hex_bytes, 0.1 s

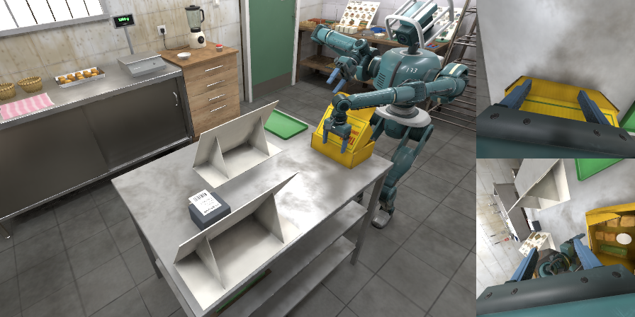R 397 503 1179, -63 64 -44, 53 77 36, 70. L 388 718 1020, 0 100 0, -58 0 82, 90. Base. Camera 1634, -4 60 80, 100 6 0

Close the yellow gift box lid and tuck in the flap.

79F8DF7E48008008005DB7BA8138178008008002EC800800800
